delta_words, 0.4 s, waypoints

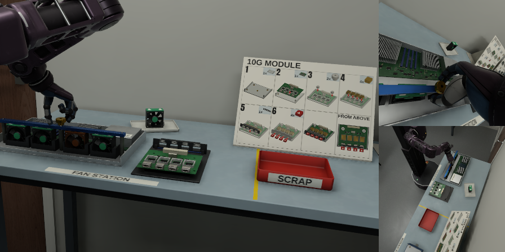R -349 351 1066, -2 100 0, 72 2 70, 38, tips 13 14 105, 19 64 105, 6 64 105, -9 34 55, -18 33 50. Base. Camera 447, 2 31 95, 100 -5 0

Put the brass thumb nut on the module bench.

R right 2 up 2 cw 18 tipright 1 close 13t500510498i500495500m500495499r500500498l500500500 B500501500
